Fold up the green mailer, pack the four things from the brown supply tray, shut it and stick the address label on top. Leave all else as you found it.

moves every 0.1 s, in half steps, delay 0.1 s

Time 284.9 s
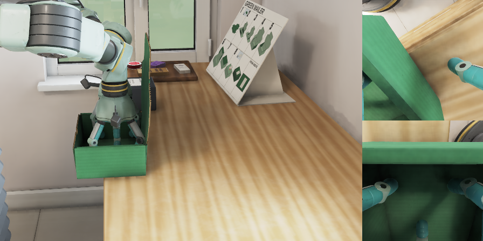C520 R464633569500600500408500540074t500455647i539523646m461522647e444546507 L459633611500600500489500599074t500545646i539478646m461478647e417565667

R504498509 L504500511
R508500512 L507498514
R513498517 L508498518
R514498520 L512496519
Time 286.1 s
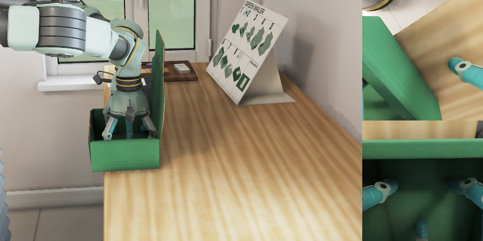C520 R471633580500600500408500540074t500455647i539523646m461522647e444549518 L466633622499600500488500599074t500545646i539478646m461478647e416564669

R522498531 L521498535
R519500533 L523498534
R519500533 L522496531
R520498531 L518496529
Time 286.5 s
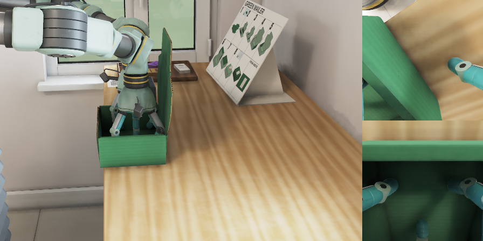C520 R475633585499600500408499539074t500455647i539523646m461522647e444551525 L470633628499600500488500599074t500545646i539478646m461478647e415563671

R520496529 L516496528
R519496527 L516498528500498498500
R517498524 L517498526
R516500522500498498500 L515498524
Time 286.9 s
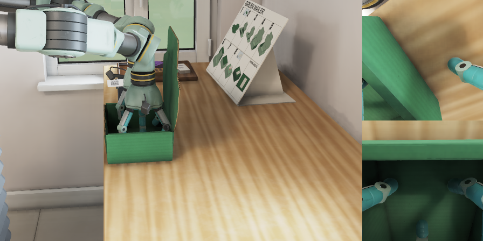C520 R479633591499600500408499539074t500455647i539523646m461522647e442553533 L473633633500600500488500599074t500545646i539478646m461478647e415562671

R516498520 L514498520
R513498517 L513498517
R509496514 L511498515
R506496511 L508498512
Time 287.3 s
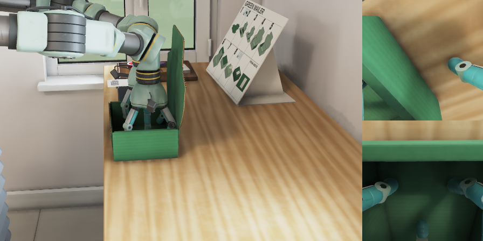C520 R482633594500600500408500538074t500455647i539523646m461522647e441555539 L476634637500600500487500599074t500545646i539478646m461478647e415562671

R505496507 L504496509
R503498505 L501496504
R502498500 L500496502
hold
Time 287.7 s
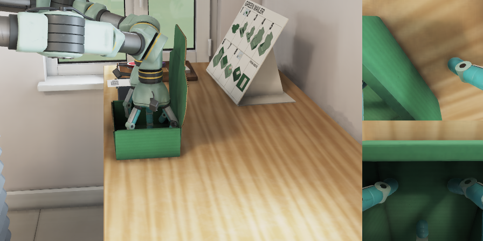C520 R483633596500600500408500538074t500455647i539523646m461522647e440556542 L477634638500600500487500599074t500545646i539478646m461478647e415562671

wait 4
L497496497
R497496495
hold
hold
hold
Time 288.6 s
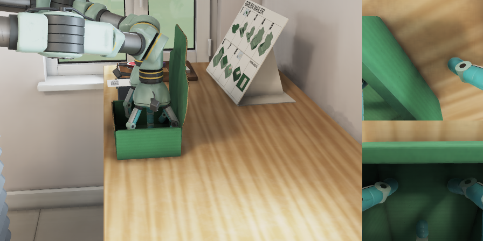C520 R483633596500600500408500538074t500455647i539523646m461522647e440556543 L477634638500600500487500599074t500545646i539478646m461478647e415562671

R495492497 L495494497
R493488494 L493492496
R489482494 L490486492
R486476491 L488482489
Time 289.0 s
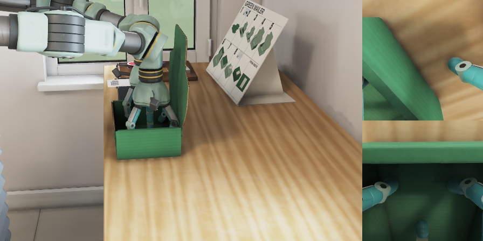C520 R483632596500600500408500538074t500455647i539523646m461522647e440555542 L477633638500600500487500599074t500545646i539478646m461478647e415562671

R485462493e506472489 L488472489
R487448493 L488460491
R491434496 L491444494
R491428496 L495432495
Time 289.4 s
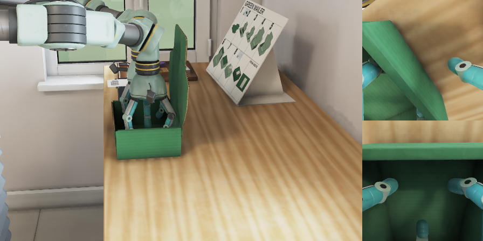C520 R481626595500600500408500538074t500455647i539523646m461522647e441551539 L475629637500600500487500599074t500545646i539478646m461478647e415560672

R491424496 L495424495
R489424494 L493424494
R481428475 L485426503
R472434453 L476432517
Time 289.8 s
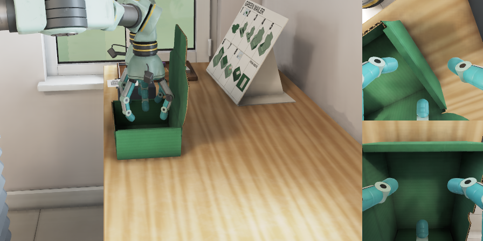C520 R480614595500600500408500538074t500455647i539523646m461522647e442543536 L475617636500600500487500599074t500545646i539478646m461478647e415553674

R460440430e508442416 L461440538
R453444416 L448446558500498500500
R447450404 L442452569
R444458400 L439456573
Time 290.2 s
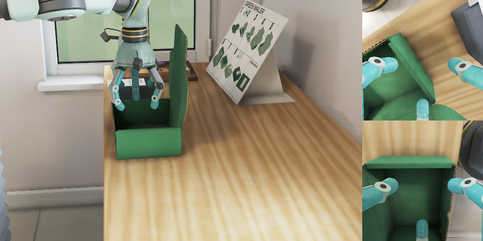C520 R474605584501600500408501538074t500455647i539523646m461522647e443532523 L469607643501600500487500599074t500545646i539478646m461478647e410547681

R451468395 L437464572
R460478393 L437472572
R465486390 L435482574502498502500
R467488390 L433488573
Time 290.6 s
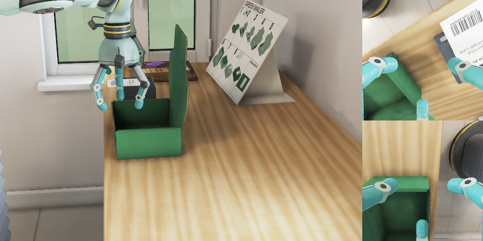C520 R466600567501600500408501538074t500455647i539523646m461522647e442526504 L458602656501600500487500599074t500545646i539478646m461478647e399543692

R467488388 L433492573
R467490388 L434494569
R467490388 L444498559
R467490388e456496404 L457498546
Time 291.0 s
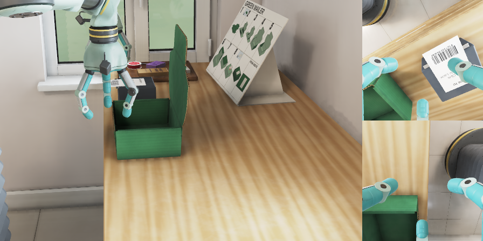C520 R461598549501600500408500538074t500455647i539523646m461522647e437524486 L448601668500600500486500599074t500545646i539478646m461478647e387543701

R469490391 L474498527
R470492393
R473494408
R477498427
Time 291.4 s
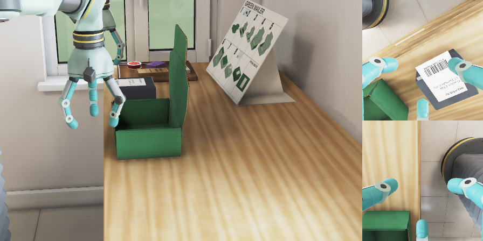C520 R456597531500600500408500538074t500455647i539523646m461522647e429524469 L443601673500600500486500599074t500545646i539478646m461478647e380543705

R483498455
hold
hold
R498498500
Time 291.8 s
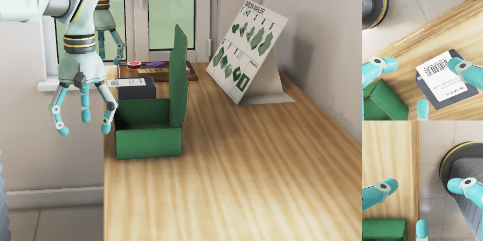C520 R454597523500600500408500538074t500455647i539523646m461522647e423525461 L443601673500600501486499599074t500545646i539478646m461478647e380543705

hold
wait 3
R498500500
hold
hold
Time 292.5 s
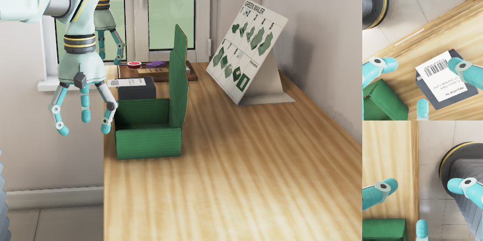C520 R454597523500600500408500538074t500455647i539523646m461522647e423525461 L443601673500600500486499599074t500545646i539478646m461478647e381543705

L498498500
R498498500
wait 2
B500502498
B501510493
B502521485
